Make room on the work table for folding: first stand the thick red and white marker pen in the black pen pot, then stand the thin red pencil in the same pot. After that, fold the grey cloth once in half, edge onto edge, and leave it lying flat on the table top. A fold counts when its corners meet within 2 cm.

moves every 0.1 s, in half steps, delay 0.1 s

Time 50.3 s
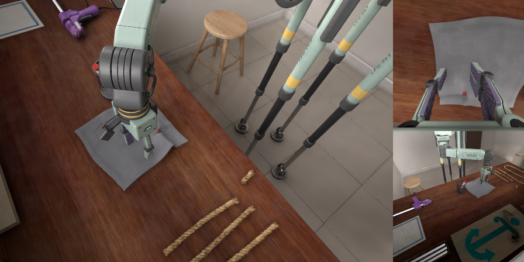C557 R479630319500600499432501573050e492567408

R502504498500500500500
R500500500
hold
hold
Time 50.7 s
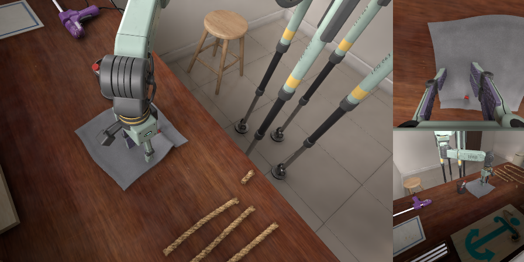C557 R479632318500600499432501573050e492567408

hold
R500502500
R500504500
R500506500
hold
R500504500
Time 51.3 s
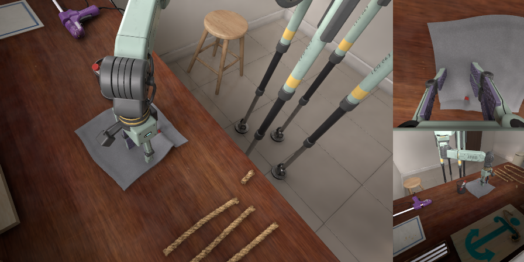C557 R479633318500600499432501573050e492567408

R500504500
R500504502
R500504502
R500504500
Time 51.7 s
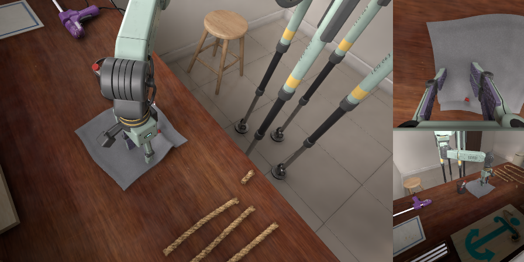C557 R479633318500600499432501573050e492568408

R500504500
R500504500
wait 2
R502504498
R505504497
R509504493
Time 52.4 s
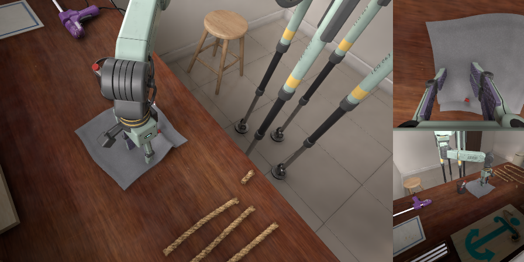C557 R479634318500600499432500573050e492568407

R511504492
R514504490
R514504488
R516504486
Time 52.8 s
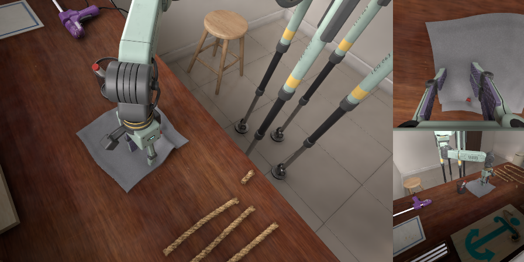C557 R481634316500600499432500573050e493568406

R518504487
R519504485
R519504485
R518504487
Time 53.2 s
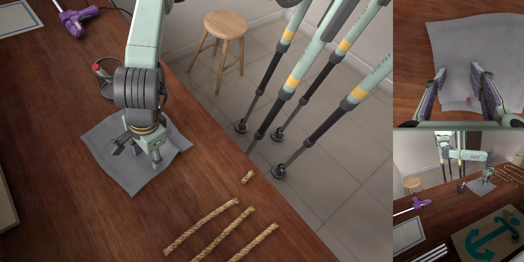C557 R485634313500600499432500573050e494568403

R518504487
R516504486
R516504488
R514504490
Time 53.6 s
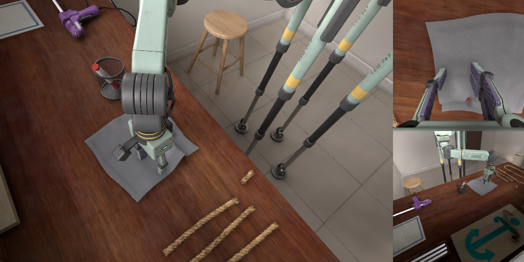C557 R488634311500600499432500573050e495568401

R511504492
R509504493
R509504493
hold
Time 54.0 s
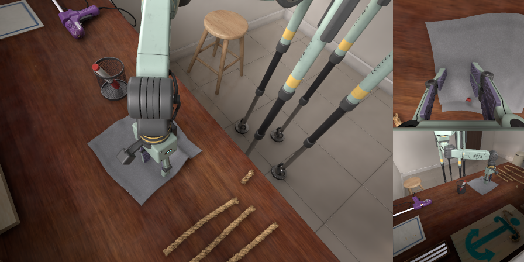C557 R490634309500600499432500573050e495568399

hold
hold
hold
hold
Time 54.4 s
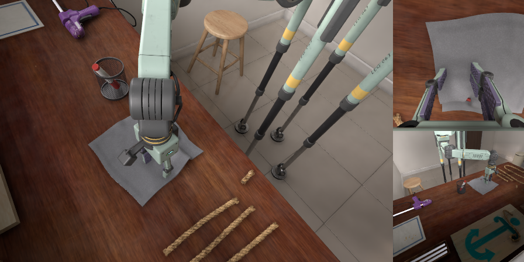C557 R490634309500600499432500573050e495568399

hold
R502504498500496500500
R505504497500492500500
R507504497500490498500
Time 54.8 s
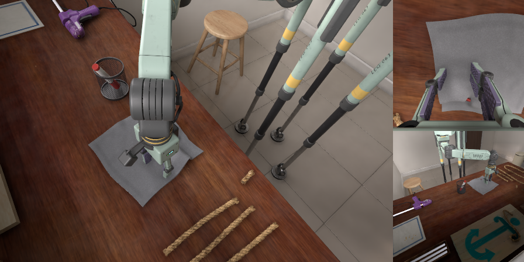C557 R491634308500600500430500571050e495568399

R509504497500488498500
R511504496498486500500
R511504496498486500500
R511504496500486500500
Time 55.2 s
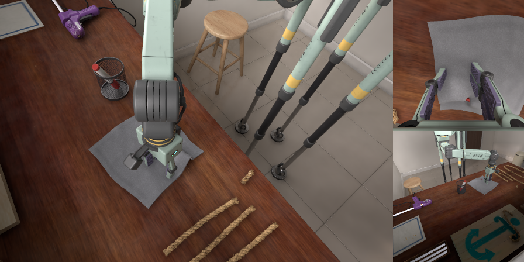C557 R493634308500600499423500564050e495568399

R511504496500486498500
R511504496500486498500
R510504498500486500500
R512504498500486500500
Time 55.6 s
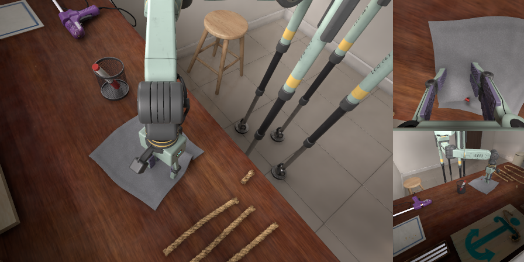C557 R494634307500600500417500556050e496568398

R512504498500486500500
R512504498500486498500
R510502498500488498500
R509504497500490498500
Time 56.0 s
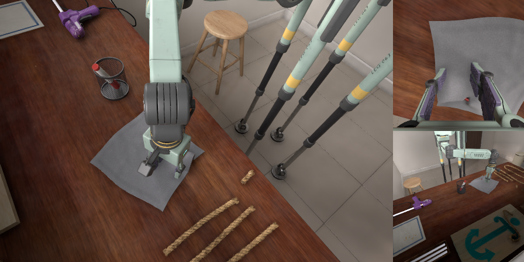C557 R496634307500600500412500548050e496568397

R507504497498492500500
hold
hold
R500486500
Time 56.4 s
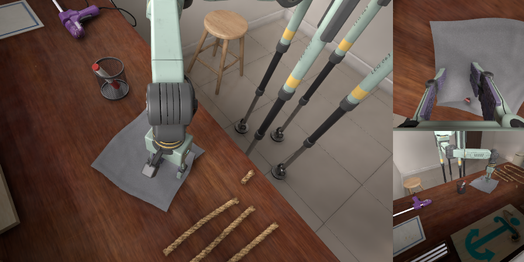C557 R497634307500600499411500545050e496568397

R502472500500502498497
R502470500500508498496
R500476500500516500508
R499480506500526500500
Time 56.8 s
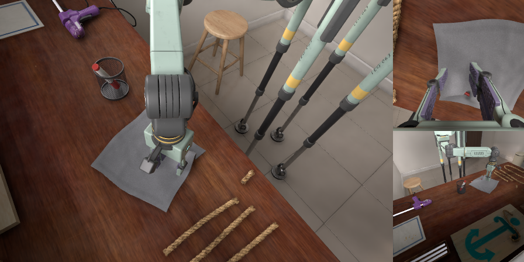C557 R497628307500600499414501551046e496565398

R500482510500532500500
R500484516500536500500
R499486520500536500496
R496486524500536500500
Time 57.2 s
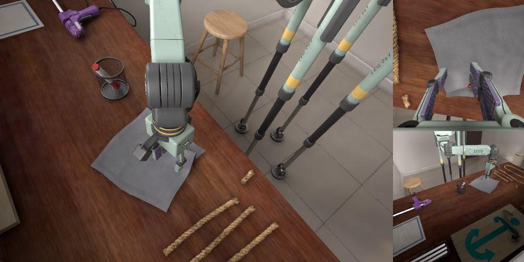C557 R497624310500600499430501571047e495562401

R498488524500534498494
R498490528500534498504
R497492532500536500490
R497492534502534500504
